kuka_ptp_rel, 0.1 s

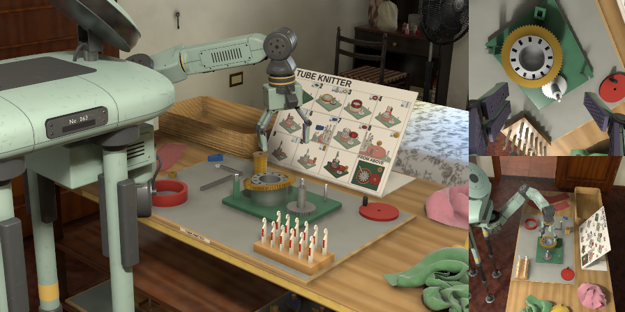R joints -49 116 66 104 60 100 59, 650 -90 193, 6 -4 -100, 83 -55 8, 98. Torso joints 582. Base. Camera -648 -1124 763, 69 64 -34, 68 -73 1

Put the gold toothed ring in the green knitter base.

PTP_REL {A1 0.29, A2 0.13, A3 1.08, A4 0.14, A5 -0.08, A6 -0.10, A7 -7.44}
GRIP(120.0)
